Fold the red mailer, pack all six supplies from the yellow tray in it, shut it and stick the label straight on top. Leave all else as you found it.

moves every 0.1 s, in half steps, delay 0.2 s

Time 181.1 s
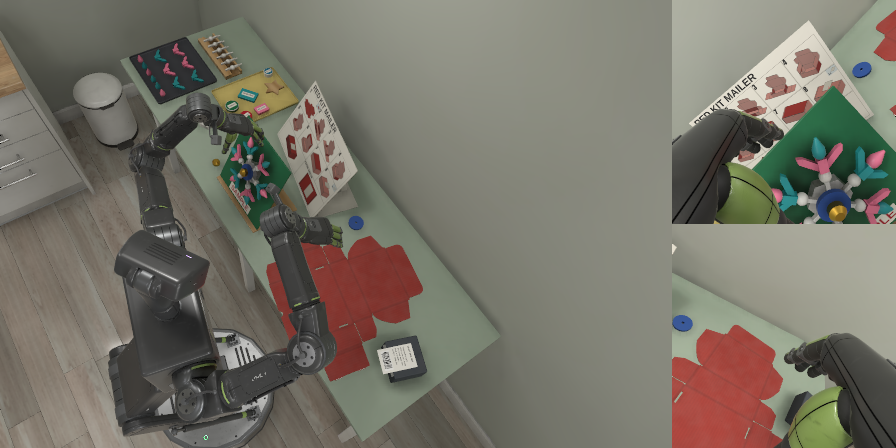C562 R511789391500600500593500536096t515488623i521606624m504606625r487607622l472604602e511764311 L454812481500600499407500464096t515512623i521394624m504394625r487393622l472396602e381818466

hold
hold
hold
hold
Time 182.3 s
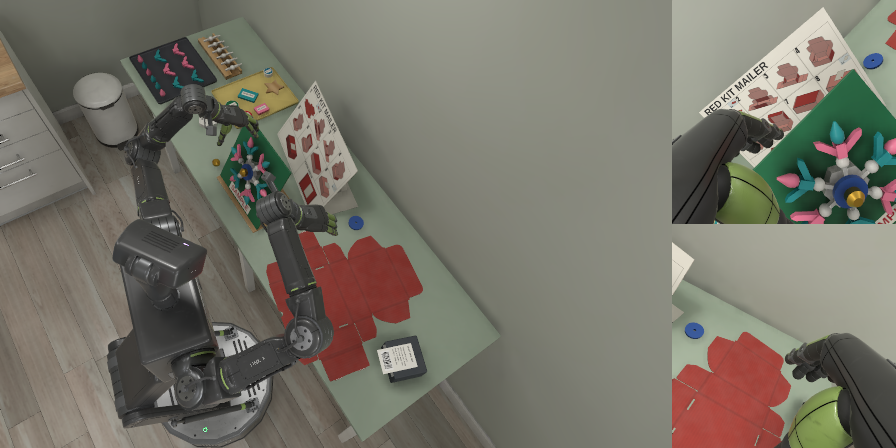C562 R509789398500600500593500537092t515488623i519605624m504584623r487592623l472599605e509764318 L451811487500600499407500463096t515512623i521394624m504394625r487393622l472396602e378818471

hold
Rl500501483
Rl500501497
Rr500501499l501500498
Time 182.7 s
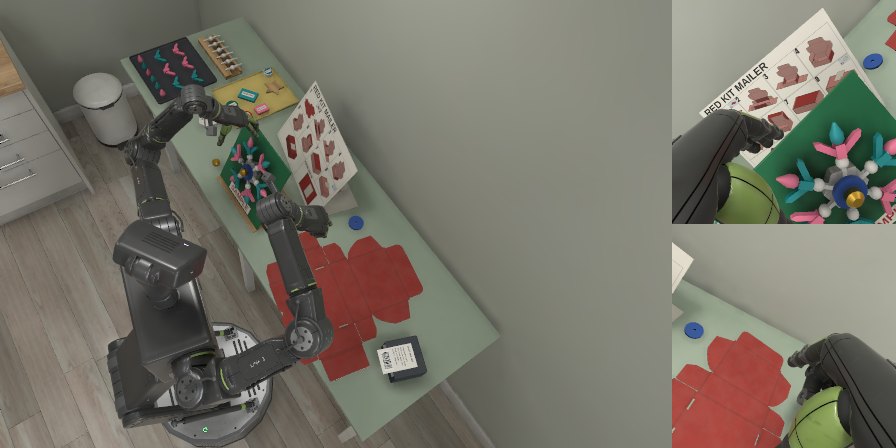C562 R509789398500600500593500537072t515488623i515605624m506544576r490540569l479538565e509764318 L451811487500600499407500463096t515512623i521394624m504394625r487393622l472396602e378818471

R498500497501500502500
R496506501501498504500r500500499l500500499
R492514503503498508500
R489520505504498512500
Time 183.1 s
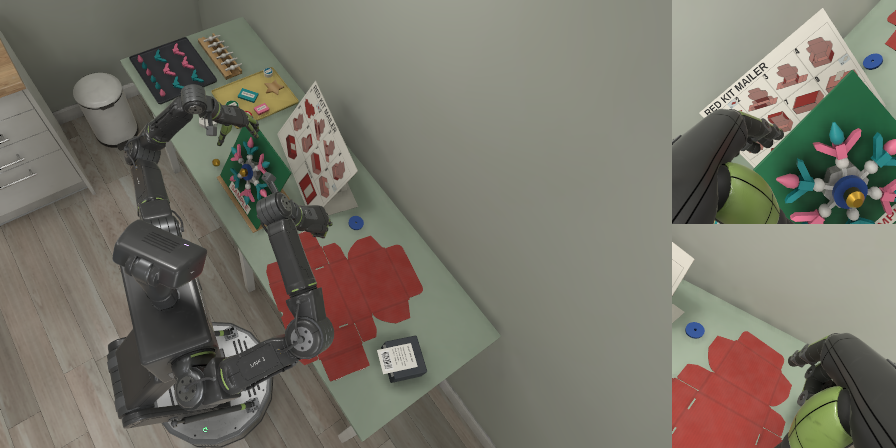C562 R509790398499600500593500537072t515488623i515606624m506543574r490540566l479539560e510764318 L451811487500600499407500463096t515512623i521394624m504394625r487393622l472396602e378818471

R486524508503496515500
R481528508506496518500
R478532511508496521500
R475538510507494524500
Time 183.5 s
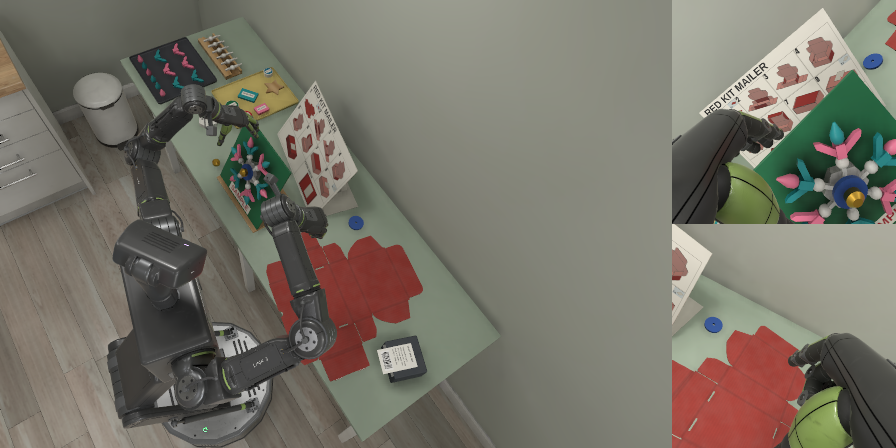C562 R506795400490599502591508540072t515488623i515606624m506543574r490540566l478539560e512767318 L451811487500600499407500463096t515512623i521394624m504394625r487393622l472396602e378818471

R471540511508494529500
R466540512509496533500e521554509
R461542511508496536500e523560511
R456542511509496540500e520564508
